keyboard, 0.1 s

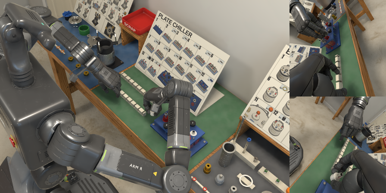R 33 985 801, 0 100 1, -71 -1 70, 12, tips 14 32 125, 24 58 126, 6 61 125, -10 40 60, -21 39 55. L -139 1013 925, 10 98 16, -87 1 49, 23, tips 15 -20 125, 15 -74 126, 6 -43 74, -10 -40 66, -21 -39 60. Base. Camera 1103, 0 75 67, 100 0 0

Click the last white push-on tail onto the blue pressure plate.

R> d21 r3 s8 q2 x12 ring 0 0 -1
